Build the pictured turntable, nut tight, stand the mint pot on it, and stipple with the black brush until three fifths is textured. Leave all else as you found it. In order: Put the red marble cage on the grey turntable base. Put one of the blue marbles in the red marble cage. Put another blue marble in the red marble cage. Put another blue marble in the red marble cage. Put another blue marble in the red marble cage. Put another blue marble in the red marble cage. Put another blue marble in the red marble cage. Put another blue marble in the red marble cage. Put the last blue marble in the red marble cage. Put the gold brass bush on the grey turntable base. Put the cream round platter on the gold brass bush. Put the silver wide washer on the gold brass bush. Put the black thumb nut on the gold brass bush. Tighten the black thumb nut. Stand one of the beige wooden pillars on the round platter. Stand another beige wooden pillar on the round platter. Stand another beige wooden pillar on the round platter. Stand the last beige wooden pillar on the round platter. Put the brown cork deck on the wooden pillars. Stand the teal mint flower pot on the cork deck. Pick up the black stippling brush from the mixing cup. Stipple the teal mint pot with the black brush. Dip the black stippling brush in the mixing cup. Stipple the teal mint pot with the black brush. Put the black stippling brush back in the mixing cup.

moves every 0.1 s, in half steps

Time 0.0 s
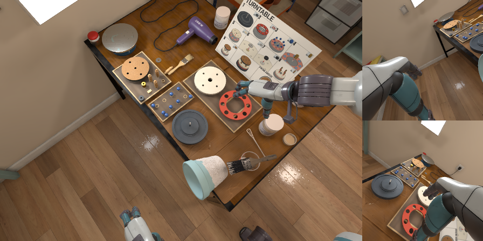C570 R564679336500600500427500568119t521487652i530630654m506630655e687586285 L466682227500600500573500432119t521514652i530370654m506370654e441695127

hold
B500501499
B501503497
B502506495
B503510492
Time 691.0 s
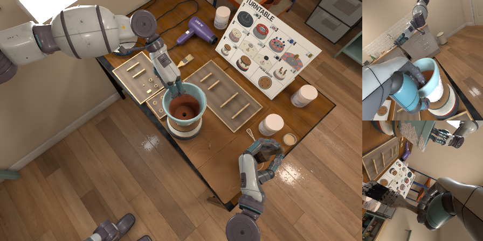C570 R566649282586513549452490587008t522545652i534573654m509573653e558610126 L484672350509599490435514575033t522469653i534416655m509416654e363607339

R508470498517508528500 L516500514500530500500
R508488494517508530500 L516502512500528502500
R508492494517508530500 L516500512500528502500
R506498496517510532500e498512496 L516498510502526502500
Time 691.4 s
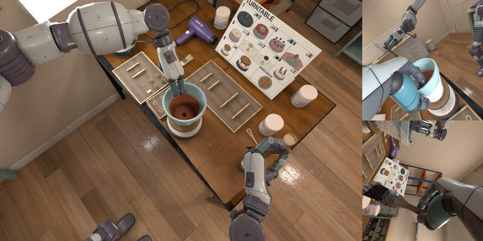C570 R568645281585525546461471588008t522545652i534573654m509573653e557611124 L487672352507599487452515586032t522469653i534416655m509416654e375609339

R504502496519510532500 L512502508502522502500t500499500
R502502496519510530500 L508502504502514502500t500496500i500504500m500504500
R500506494517508530500 Lt500494500i500505500m500505500
R498510496517508530500 L500498500t500492500i500505500m500505500
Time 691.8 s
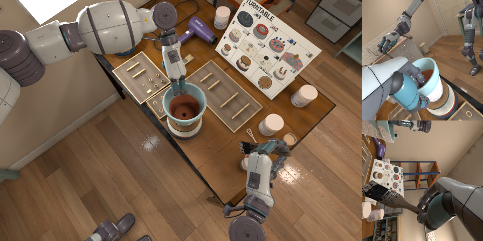C570 R568647280581538544475454585008t522545652i534573654m509573653e556615123 L489673353505599487462514591026t522466653i534419655m509419654e382609339

R498514494519510530500e496520498 L500498502500500500500t500496500i500505500m500505500
R496518494519510530500 Lt500497500i500505500m500505500
R496520494517510530500 L500500500t500497500i500505500m500505500
R494522496517508532500 L500500500i500505500m500505500
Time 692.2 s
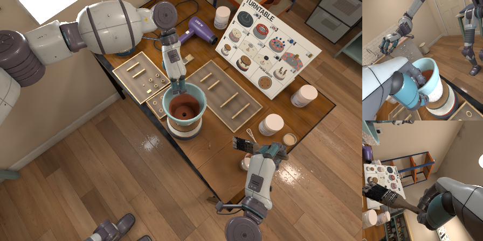C570 R567651279574551544495439579008t522545652i534573654m509573653e555619123 L489672353505599487462514591014t522460653i534425655m509425654e382609339

R490524496517508530500 Lt500496500i500505500m500505500
R488528494519510530500 L496500498500494500500t499496500i500506500m500505500
R486532494519510530500e492530500 L490500496500484500500i500501500m500501500e466492505
R484532496517510530500 L484500492500476500500t500499499i499502499m500501499
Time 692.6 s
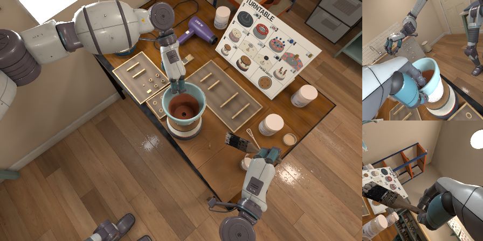C570 R565658278565560547514430570008t522545652i534573654m509573653e554626122 L488672353506599488455513588008t521457653i534428655m509428655e379608339

R480532496517510530500 L480500490500472500500t501488496i498507497m500506497
R476534497517510532500 L480502488500470500500t503478492i498513495m499512494
R474536499519510532500 L480500488500470498500t504472489i497515494m499515493
R472536501519508530500 L482500486498472498500
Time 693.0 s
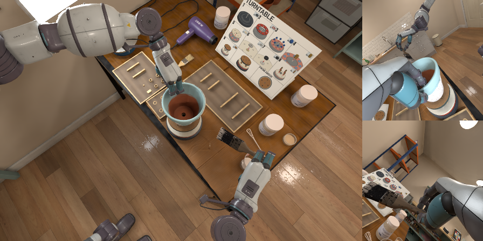C570 R559665278554567551534427560008t522545652i534573654m509573653e551632123 L485672350508599490439513578004t522455652i533430654m510430654e367607340

R468540501517508530500e486536506 L484500488498476498500
R466540503517510530500 L490500492500484500500
R464540505517510530500 L494500498500492500500
R462538511515508526500t502524491i498489496m499486494 Lt503477491i499513495m498513494
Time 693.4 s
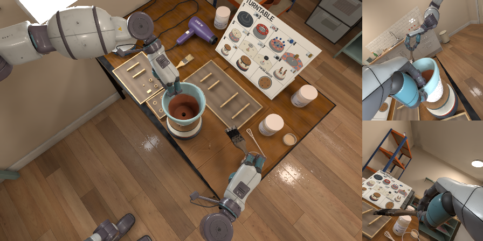C570 R552673279543571556552430549000t523554649i533567652m509567651e548641124 L483672349509599490431514571000t522451651i532432653m510432653e360606339

R462524519510506518500t499518493i499495498m499484492e491532526
R465512525506504512500t502517493i499493498m499495499
R471504525t498489504i501507503m500508505
R478500521t498492504i501504503m501505505
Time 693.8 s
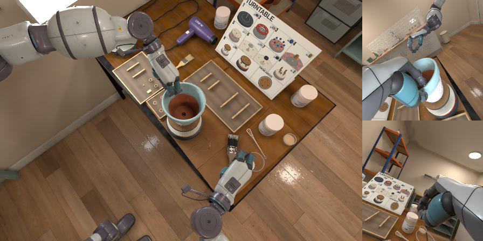C570 R545675283539572558558432545000t523553651i533570653m508567652e546646130 L483672349509599490431514571000t523452652i534432654m510432653e360607339

R486500514t498495504i501500502m501502504
Rt500501501m501498501
Rt500504500i500494500m500496500
R500500500t500504499i499497499m500498499
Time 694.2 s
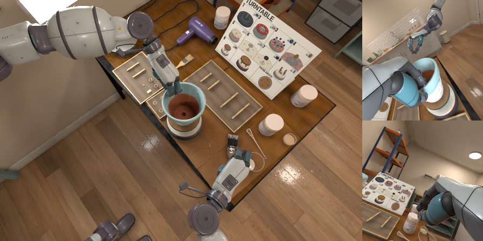C570 R544675285539572558558432545000t521550653i534568655m509566654e546647132 L483672349509599490431514571000t523452652i534432654m510433653e360607339

Rt501515495i498493497m499493497
Rt503525490i497488495m498488494
Rt502522491m499492496
Rt502512495i500503501m499490492
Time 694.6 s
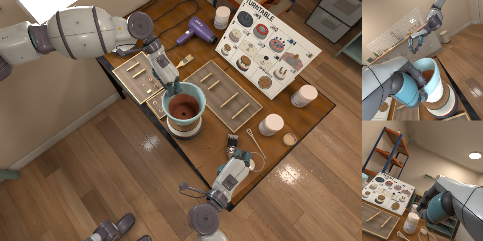C570 R544675285539572558558432545000t521555652i533565654m508564654e546647132 L483672349510599490431514571000t523452652i534432654m510433653e360607339

Rt500483504i499524505m499484475
Rt497456505i494550503m498485456
Rt498437501i490555499m500493448
Rt500456499m502505463
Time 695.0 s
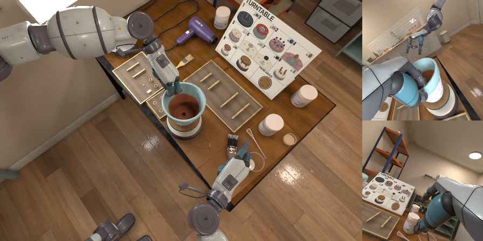C570 R544675285539572558558432545056t520508657i526617657m507551604e546647132 L483672349510599490431514571000t523452652i534432654m510433653e360607339

Rt502473496i493520495
Rt501485496
Rm500500499
Rt500498500i499498501
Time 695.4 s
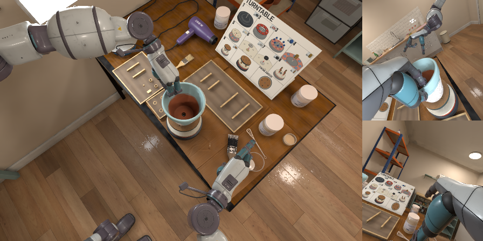C570 R544675285539572558558432545084t521488652i522629653m509555593e546647132 L483672349510599490431514571000t523452652i534432654m510433653e360607339

R498500498500502502500t500499500i500499500
R498504496498504504500t500504501i500496501
R496506492498508508500t500501500i500499500
R496508488496512510500t500503501i499500500
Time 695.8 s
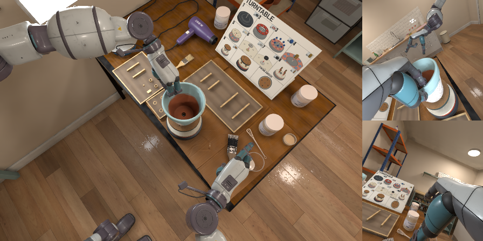C570 R544676283538573556562435543077t521491653i522621655m509554593e546648132 L483672349509599490431514571000t523452652i534432654m510433653e360607339

R494510484496516514500t500504500i499500499e496506512
R492514480494520518500t500506501i500499500m500500499 Lt501476490i497512496
R491516476494522520500t501500500i500502499m499500500
R489518474493524522500t500501500i500500499m500500501
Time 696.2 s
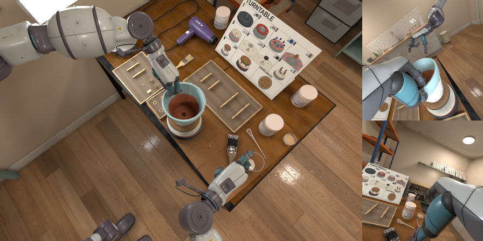C570 R542679279536580549575445536074t521494653i521621655m508554593e545650134 L483672349510599490431514571000t522452652i533432654m510432654e360606339

R491518472493526522500t500504500i500496500m500500501
R491516474493526522500t500509500i500491500e492516520
R491518474493526522500t500510500i500490500
R493518476493526522500t500510500i500489500
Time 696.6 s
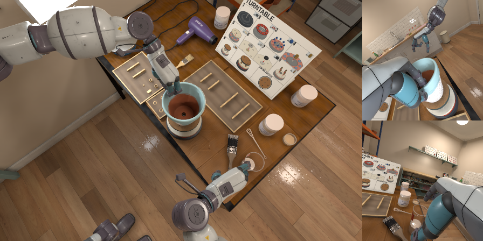C570 R540683273530587539588459523060t522503654i521611655m508554593e543654137 L483672349509599490431514571000t522452652i533432654m510432654e360606339

R493520474493526522500t500510499i500490497
R493520476493524522500t500509497i501490493
R497528478493524522500t500510491i501492490e490516516
R504540480493526522500t502510485i501495491
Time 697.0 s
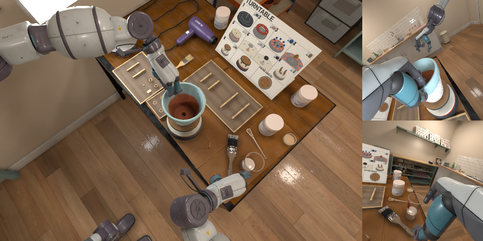C570 R539688268522592531596474509040t522516648i522598646m508554593e540658140 L483672349509599490431514571000t522452652i533432654m510432654e360607339

R512556486494526520500t502510483i501496492
R516568494494524520500t502505489i502495491e482528514
R520578498494520518500t501505494i502496492
R522578499494518518500t500504498i501496495
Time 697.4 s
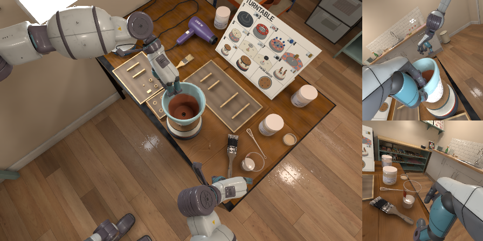C570 R542703266513596525599488494029t524525634i525592636m508554593e537663142 L483672349509599490431514571000t522452652i533432654m510432654e360607339

R520574500494518516500i501496499e480524510
R518568500496516514500i501495500
R516556502496514510500i500495500
R512550500496510508500t500502500i500495500
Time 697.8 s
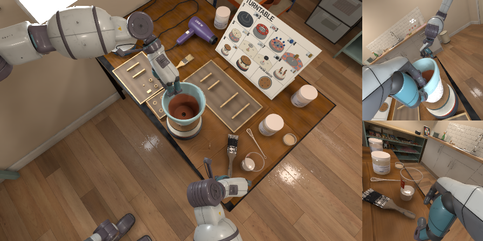C570 R545716266506598521599498484023t524527634i525587635m508554593e533668144 L483672349509599490431514571000t522452652i533432654m510433654e360606339

R510534500498508506500t500504500i500496500e494508506
R508524500t500504500
R504512502500502502500t500504500
Rt500500499i500498499m500500499
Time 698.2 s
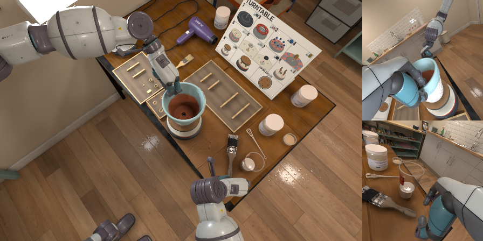C570 R546720266504598521598500481018t524531634i525584635m508554593e532669145 L483672349509599490431514571000t522452652i533432654m510433654e360607339

Rt501504498i501494498m500500496
Rt500500499i500499500m500500499
Rt500501500i500499500
R500502500i500503501m500500502
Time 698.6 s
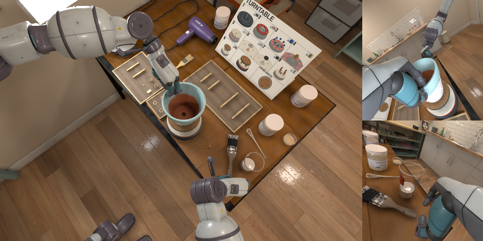C570 R546720266504598521598500481015t524533632i526581635m508554592e532669145 L483672349510599490431514571000t522452652i533432654m510433654e360607339

R500504502t500500501
R500508506
R500512510
R502516512
